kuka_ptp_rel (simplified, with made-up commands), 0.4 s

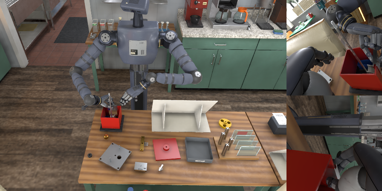R joints 31 45 -46 92 105 -102 -160, 373 -179 897, -1 68 -73, -100 -2 -1, 8, tips 15 36 124, 23 59 125, 5 59 125, -10 43 56, -22 41 51. L joints 55 34 -75 120 47 -49 26, 426 -50 1004, 6 -27 -96, -49 83 -26, 96, tips 15 12 123, 21 -106 124, 4 -106 125, -13 -107 122, -28 -104 102. Torso joints 781. Base. Camera 1528 59 2000, -76 -1 -65, -2 100 1

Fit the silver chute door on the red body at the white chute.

R: PTP_REL {A1 -1.15, A2 -0.86, A3 -0.69, A4 -1.81, A5 -1.64, A6 1.05, A7 -2.13}
R: GRIP(0.0)
L: PTP_REL {A1 -0.05, A2 0.07, A3 0.02, A4 0.19, A5 -0.12, A6 -0.06, A7 0.10}
